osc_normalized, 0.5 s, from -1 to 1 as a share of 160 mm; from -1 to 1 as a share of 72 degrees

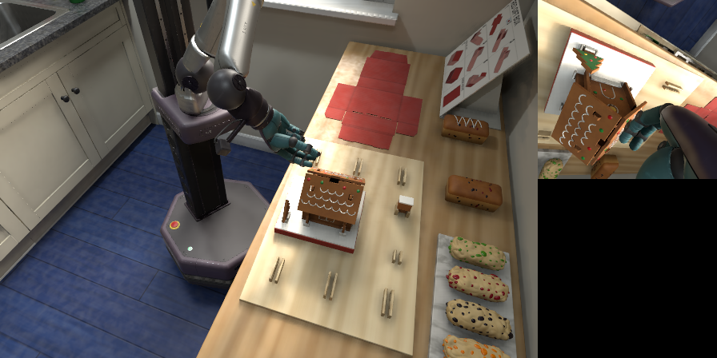R 547 36 1067, 79 54 -29, -47 24 -85, 46, tips 15 16 124, 24 77 125, 6 77 125, -10 40 66, -21 39 60. Base. Camera 951 -358 1612, -55 38 -74, 58 81 -1

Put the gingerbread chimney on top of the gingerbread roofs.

[0.252, 0.344, 0.006, -0.323, -0.024, 0.374, 0.04, 0.000, 0.000, 0.000, 0.000, 0.000, 0.000, 0.000, 0.000, 0.000, 0.000, 0.000, 0.000, 0.000, 0.000, 0.000, 0.000, 0.000, 0.000]
